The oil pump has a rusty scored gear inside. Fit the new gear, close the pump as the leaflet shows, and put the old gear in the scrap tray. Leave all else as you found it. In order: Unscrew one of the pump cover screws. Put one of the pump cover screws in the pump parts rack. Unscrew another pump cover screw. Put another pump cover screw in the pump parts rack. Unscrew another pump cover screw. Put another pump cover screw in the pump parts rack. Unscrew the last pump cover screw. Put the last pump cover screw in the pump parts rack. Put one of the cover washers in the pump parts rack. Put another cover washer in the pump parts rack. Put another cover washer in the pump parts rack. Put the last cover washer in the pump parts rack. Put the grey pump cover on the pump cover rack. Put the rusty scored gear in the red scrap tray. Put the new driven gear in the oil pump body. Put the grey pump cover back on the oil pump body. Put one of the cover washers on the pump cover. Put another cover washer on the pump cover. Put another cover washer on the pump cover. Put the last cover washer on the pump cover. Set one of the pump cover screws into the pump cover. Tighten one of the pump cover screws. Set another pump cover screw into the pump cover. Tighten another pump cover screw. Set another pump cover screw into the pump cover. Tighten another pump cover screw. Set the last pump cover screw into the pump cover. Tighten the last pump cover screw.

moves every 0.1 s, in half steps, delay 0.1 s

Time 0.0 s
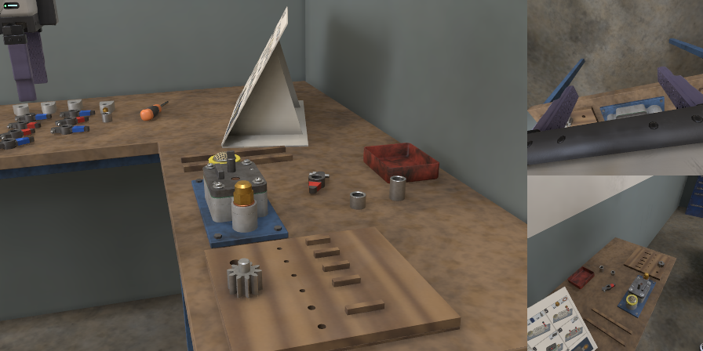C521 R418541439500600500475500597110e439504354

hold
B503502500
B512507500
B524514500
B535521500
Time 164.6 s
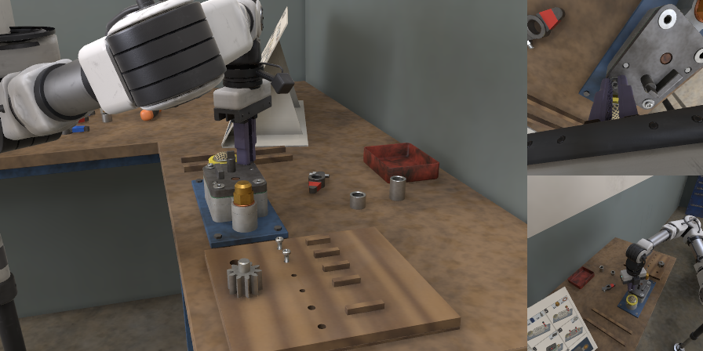C521 R489580471500600500474500403010e478523381

R500500500500392500500
R500500500500392500500
R500500500500390500500e512544503
R500500500500390500500
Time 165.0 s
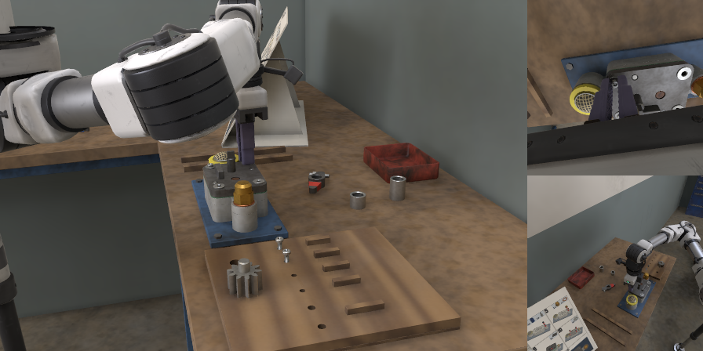C521 R489580470500600500551500414010e480531381

R500498500499390502500
R500500500499392502500e502500501
R500500500500392500500e499496498
R500500500502390501500e498498499
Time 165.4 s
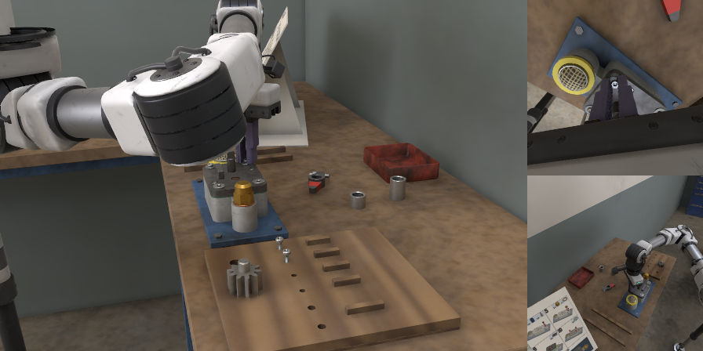C521 R489580470500600500597500476010e481534381

R500500500500390500500e498494499
R500500500500392500500e501504502
R500500500500390500500e502508501
R500500500499390502500e498496499
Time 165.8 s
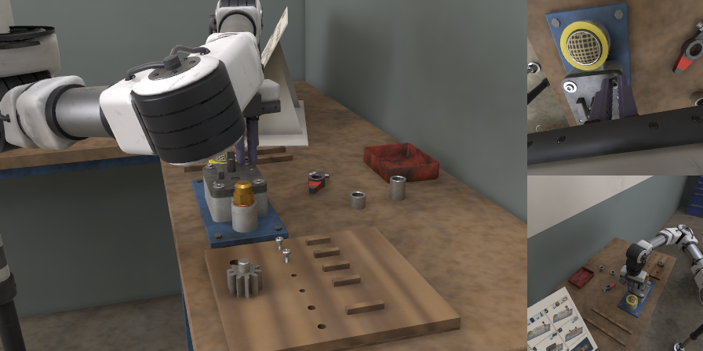C521 R489580470500600500590500545010e481534381

R498500501499390502500e502504501
R498500501500390500500e498496499
R498500501500390500500e498492499
R500500500500392500500e503510503
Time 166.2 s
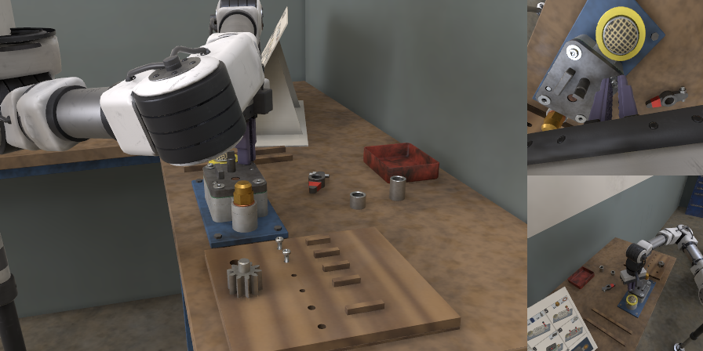C521 R489580470501600500520500598010e481534381

R500500500499392502500e502502501
R500500500499390502500e500494500
R500500500500390500500
R500500500500390500500
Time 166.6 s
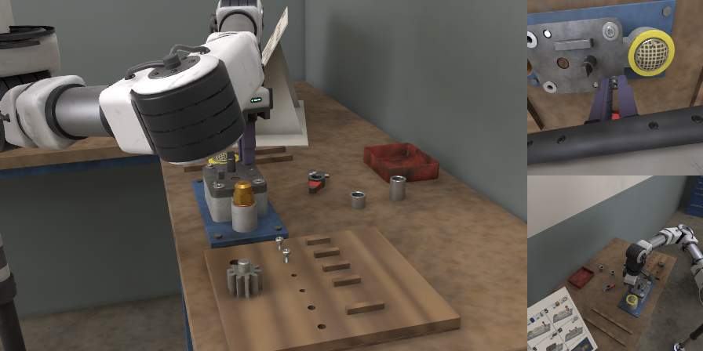C521 R489580470500600500452500588010e481534381

R500500500500396500500
R500500500500408500500
R500500500500426500500
R500500500500448500500
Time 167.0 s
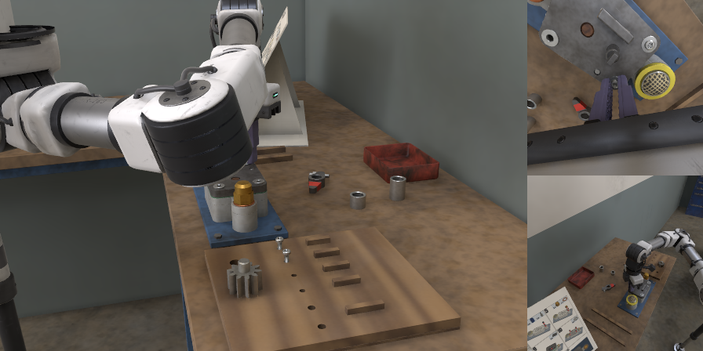C521 R489580470500600500405500530010e483541382

R500500500500470500500
R500500500500488500500
hold
hold
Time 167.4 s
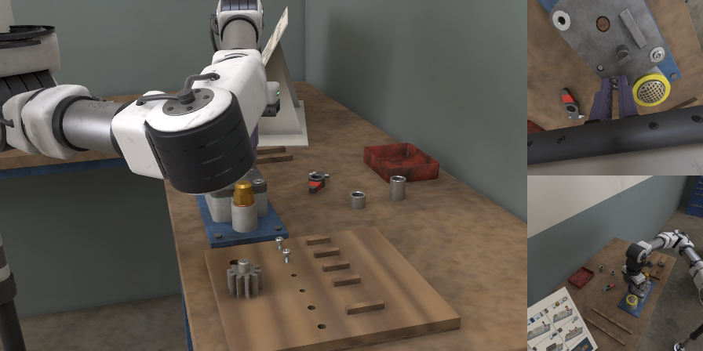C521 R489580471500600500401500517010e483542383

R500500500500500500514
R500500500500500500508
hold
hold
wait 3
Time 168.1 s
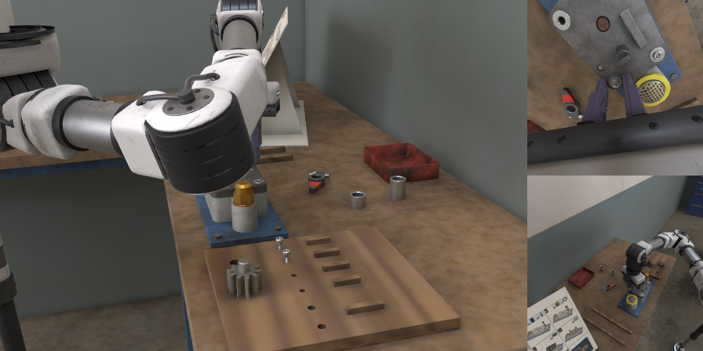C521 R489580471500600500401500517018e483542383

hold
R500500500500506500500e497486497
R500500500500516500500e491462493
R500500500500534500500e488454492
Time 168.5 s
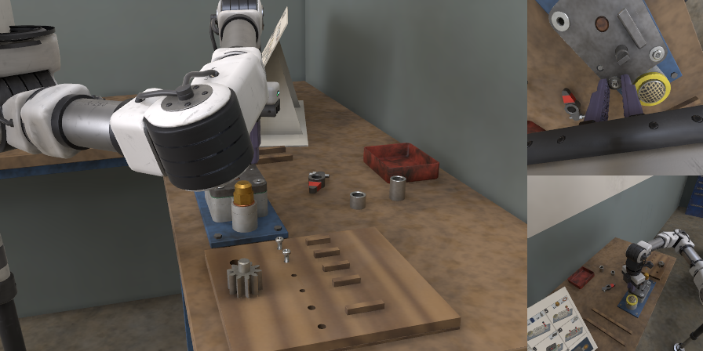C521 R489580470500600500402500520018e483541382

R500500500500556500500e489462495
R500502500500578500500
R500500500500596500500
R498500499500606500500
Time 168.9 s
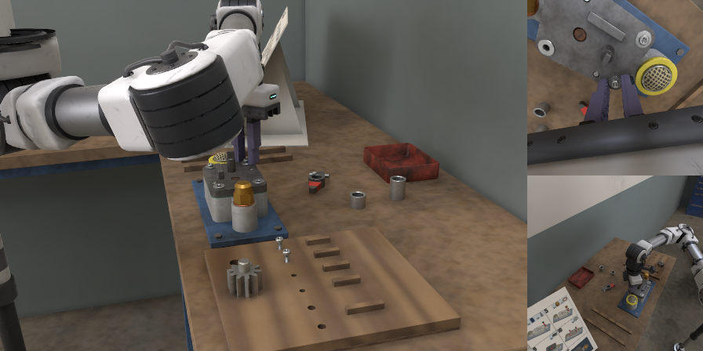C521 R489580470500600500427500569018e480531381

R500500500500610500500
R500500500500610500500
R500500500500610500500e492476498
R500500500500608500500e492480498
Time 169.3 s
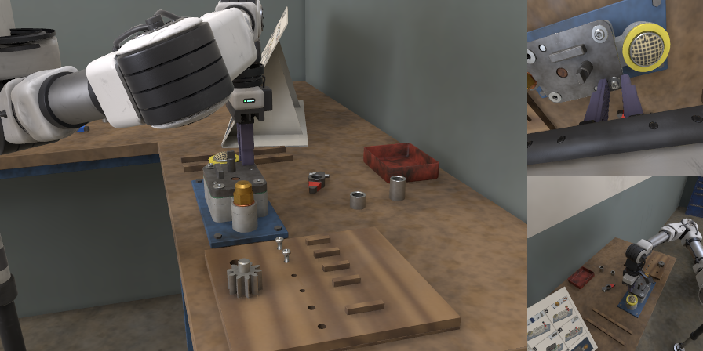C521 R489580470500600499489501599018e479525381

R500500500502608501500e488470499
R501500498500610500500e485460500
R500500500500610500500e487462503
R499500502500608500500e491480502
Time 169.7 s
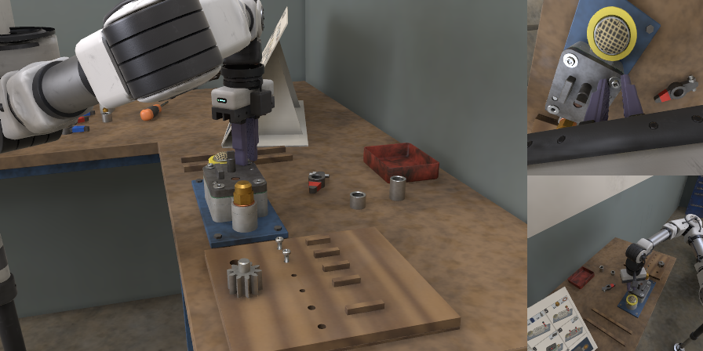C521 R489580470500600499563501577018e476519381

R500500500501608498500e502508499
R501500498501610498500e501502498
R500500500500610500500e502504499
R500500500500610500500e500498500
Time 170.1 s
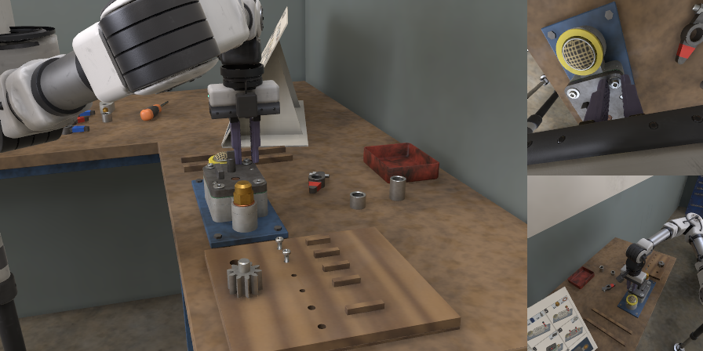C521 R489580470500600500600500498018e476517381

R499500502500608500500e498498499
R500500500500608500500e498498499
R500500500500610500500e500504500
R500500500500610500500e502504499
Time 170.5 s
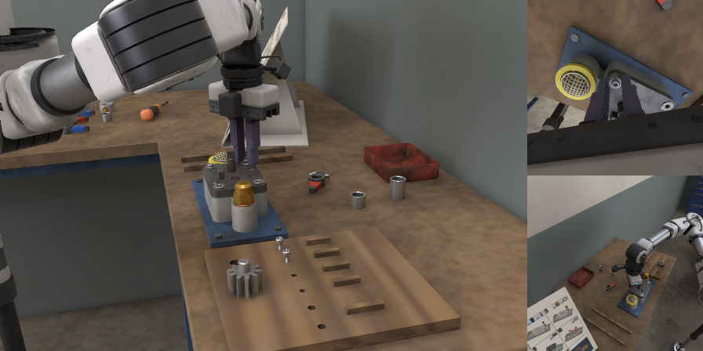C521 R489580470500600500576500435018e476517381

R500500500500610500500e498494501
R500500500500610500500e502502501
R500500500500610500500e500500500
R500500500500608500500e504508499
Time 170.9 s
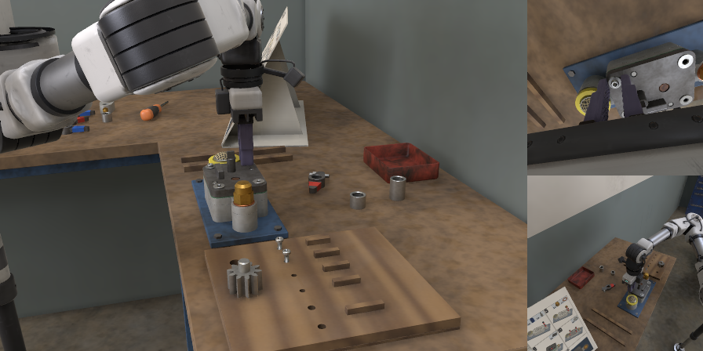C521 R489580471500600500505500400018e476517381

R500500500500608500500e499496502
R499500502500604500500e502502501
R500500500498594499500e502504501
R500500500500574500500e498496501
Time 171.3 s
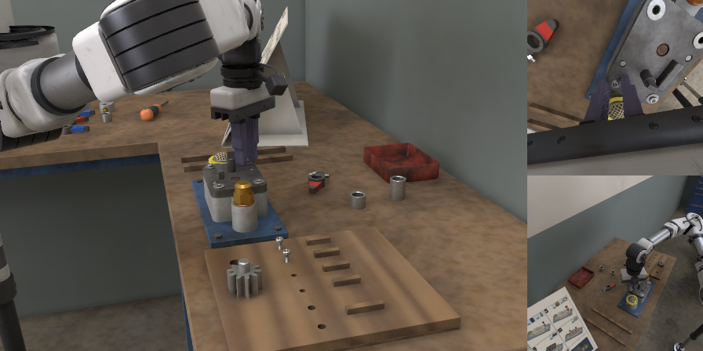C521 R489580471500600500434500425018e476517381

R500500500500552500500e494486500
R500500500500530500500
R500500500500512500500
hold
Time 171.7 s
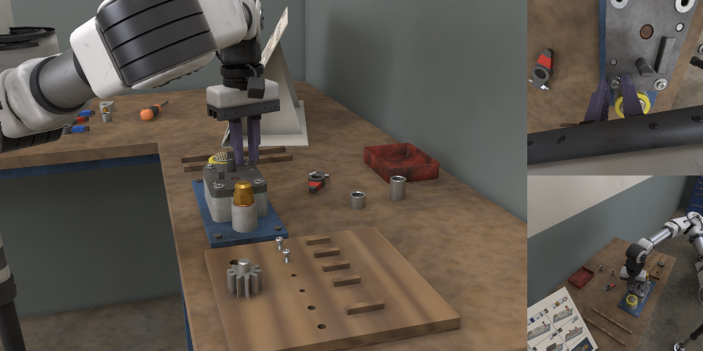C521 R489580471500600500413500451018e475515381

hold
R501500498500500500482
hold
R500500500
hold
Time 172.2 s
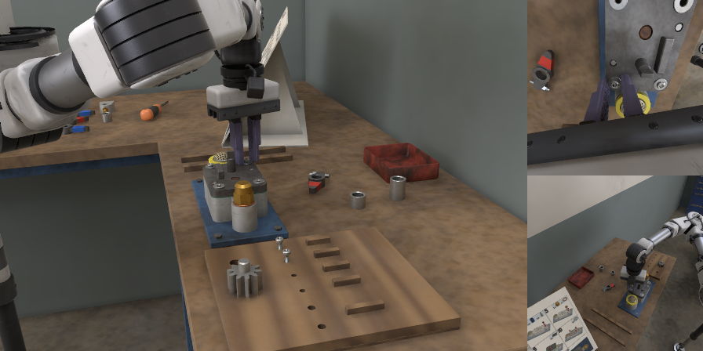C521 R489580471500600500413500451012e475515381

hold
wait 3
R500500500500494500500
R500500500500484500500
R500500500500464500500
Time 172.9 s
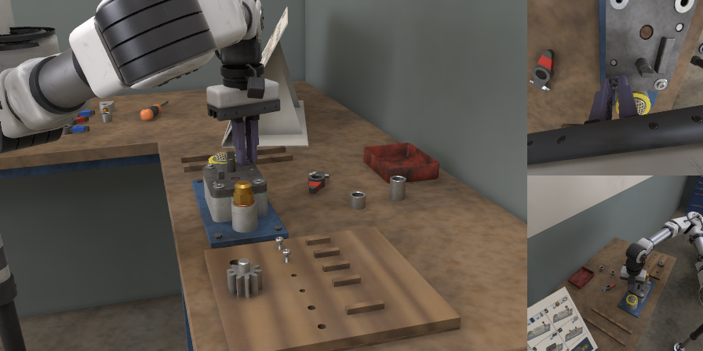C521 R489580471500600500414500449010e475516381

R500500500500442500500
R500500500500422500500
R500500500500404500500
R500500500500394500500e516546500
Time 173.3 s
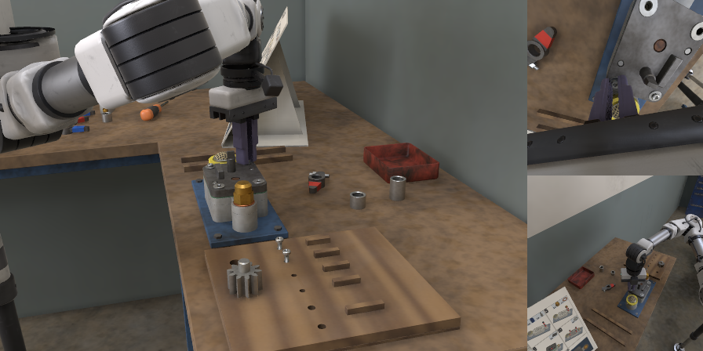C521 R489580471500600500440500420010e477520381

R500500500500392500500e516546502
R500500500500392500500e514542502
R500500500500390500500e513540504
R500500500500390500500e512538503
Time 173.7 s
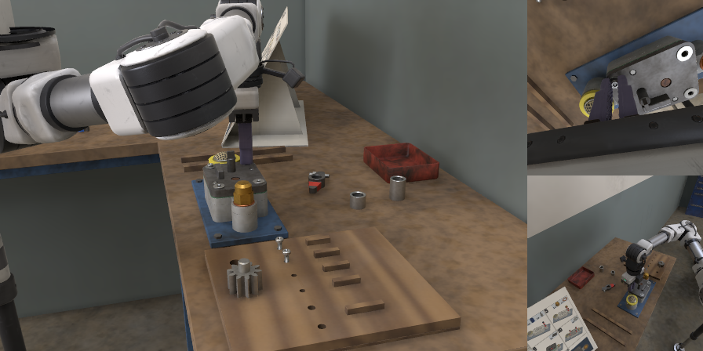C521 R489580471500600500513500401010e480529381

R500500500500392500500e509536505
R500500500500392500500e502508501
R500500500500390500500e498496499
R500500500500390500500e502504501
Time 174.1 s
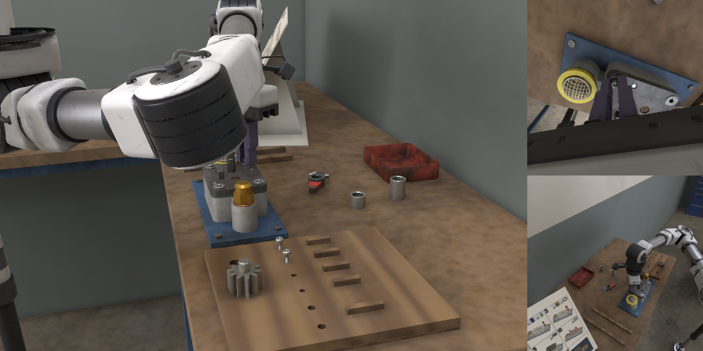C521 R489580470500600500586500449010e481534381

R500500500500390500500e498494499
R500500500500390500500e498496499
R500500500500392500500e502512501
R500500500500392500500e499496502
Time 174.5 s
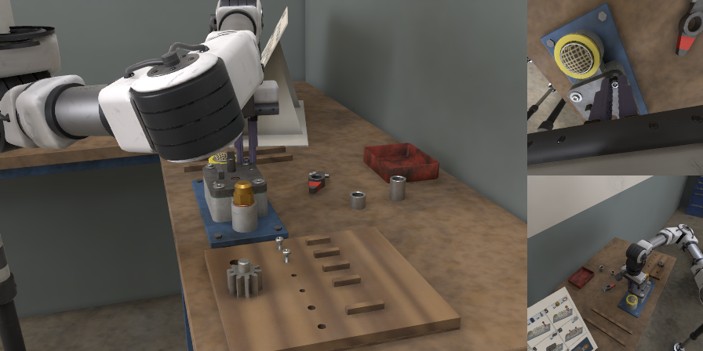C521 R489580470500600500596500527010e481535381

R499500502500390500500e500496500
R499502502500390500500e500500500
R500502500499390502500e498494499
R498502499499390502500e502504501
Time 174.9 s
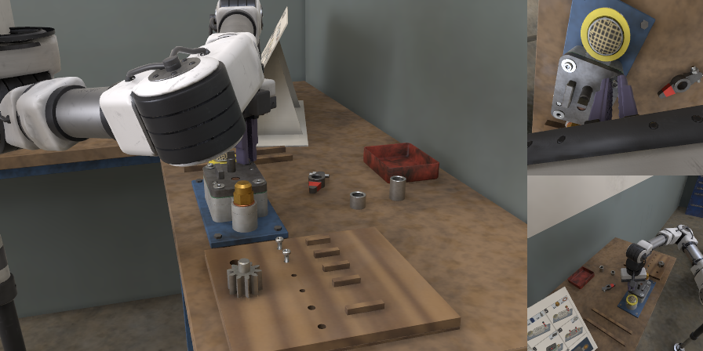C521 R489580470500600500557500582010e481535381

R498502499500392500500e502508501
R498502499500392500500e498496499
R499502502500390500500e501504502
R499502502499390502500e503506503
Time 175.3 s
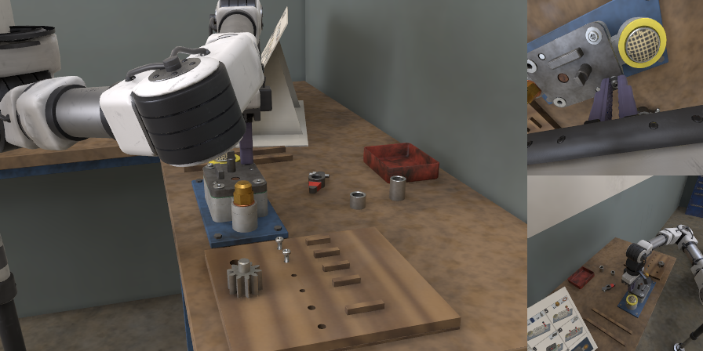C521 R489580470500600500481500598010e481534381

R499502502499390502500e501496502
R500502500500396500500e500502500
R500502500500408500500
R500502500500426500500
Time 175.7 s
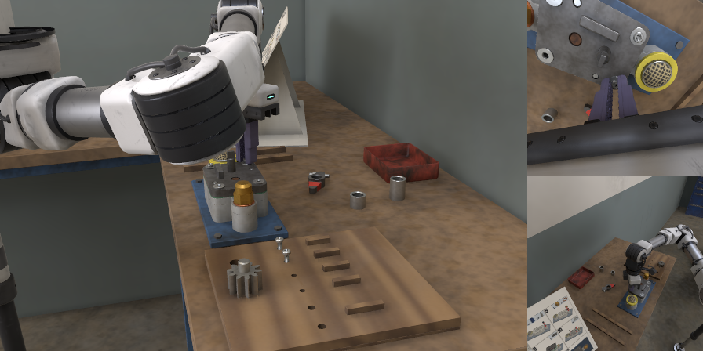C521 R489580470500600500417500556010e481535381

R500500500500448500500
R500500500500470500500
R500500500500486500500
hold
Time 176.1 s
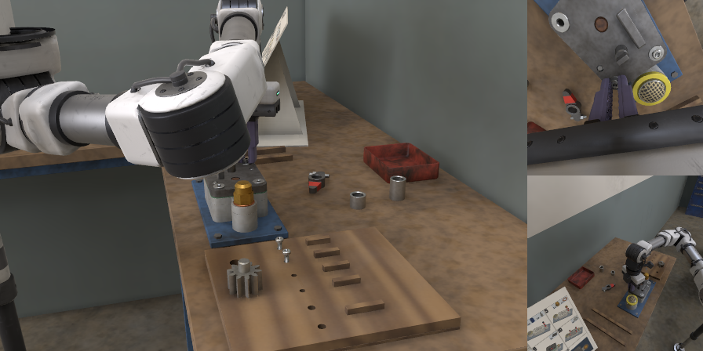C521 R489580470500600500401500517010e482538382

hold
R500500500500502500514
R500500500500502500508
hold
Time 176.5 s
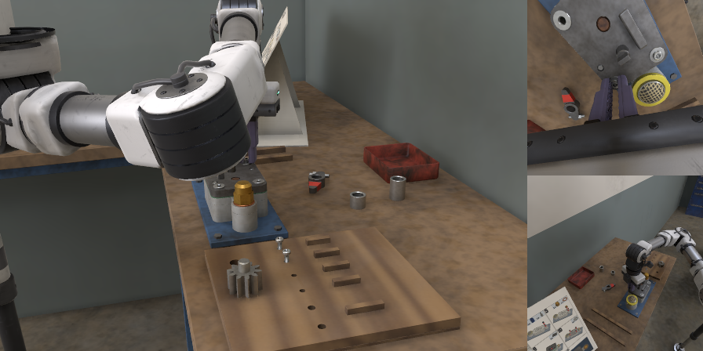C521 R489580470500600500401500517014e482538382

hold
hold
hold
hold
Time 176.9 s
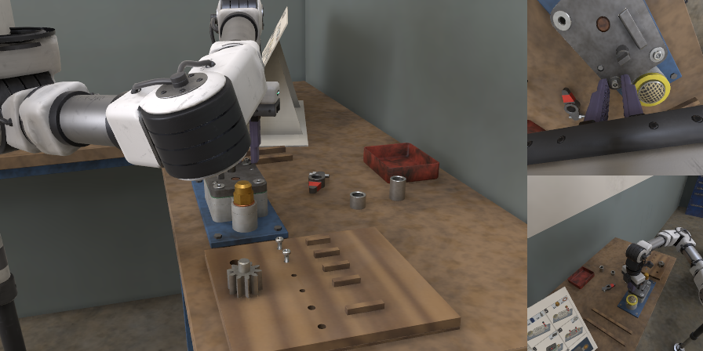C521 R489580470500600500401500517018e482538382

R500500500500510500500
R500500500500524500500
R500500500500548500500
R500500500500568500500
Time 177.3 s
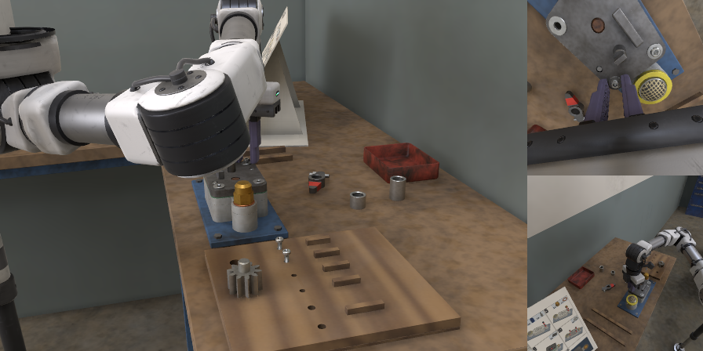C521 R489580470500600500404500529018e482538382

R500500500500588500500
R500500500500602500500
R500500500500608500500
R500500500500608500500
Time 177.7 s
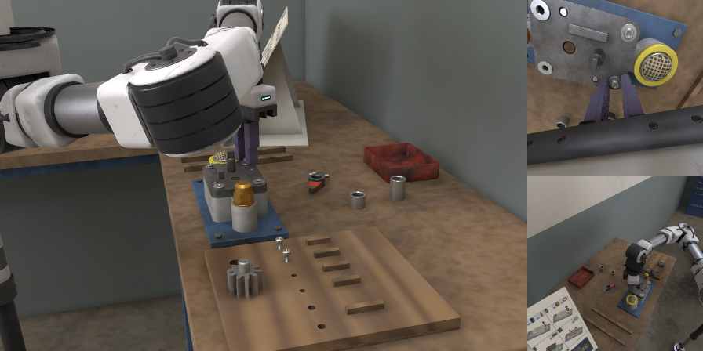C521 R489580470500600500443500582018e481532381

R500500500500608500500
R500500500500610500500
R498500499500610500500
R498500499500610500500
